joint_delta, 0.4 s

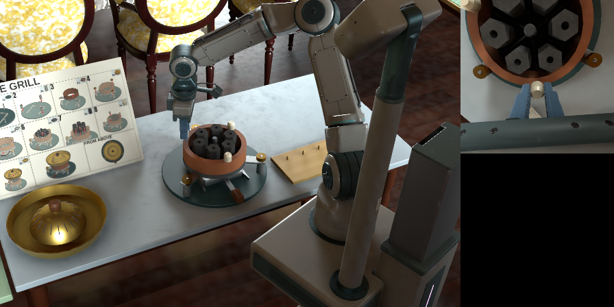R joints -148 -39 -118 106 -41 60 6, 533 101 140, 0 0 -100, -65 76 -1, 20. Torso joints 481. Base. Camera -562 1066 1259, 53 -56 -63, -71 -71 3

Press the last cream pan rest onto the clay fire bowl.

R502499499503497496500480 B500500500
